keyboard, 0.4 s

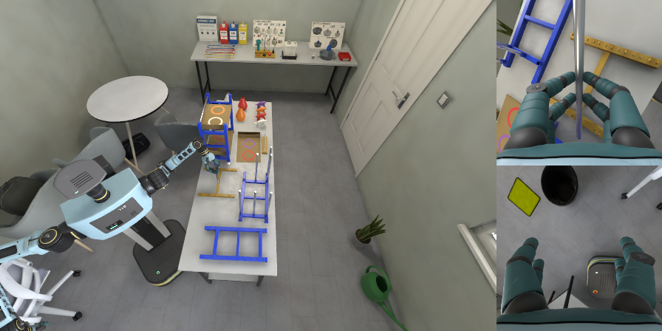R -939 1268 -65, -6 99 -16, -67 8 74, 112, tips 19 -66 131, 19 66 131, -19 66 131, -19 -66 131. L -205 1128 813, 43 82 -37, -88 30 -37, 6, tips 19 11 131, 19 -12 131, -19 -11 131, -19 12 131. Base. Camera 1262, 1 80 60, 100 -1 0

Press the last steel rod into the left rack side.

L> d55 r44 s5 k21 q16 l16 x6 thumb 0 -11 -5 index 0 15 -7 middle 0 13 -6 ring 0 -14 -6
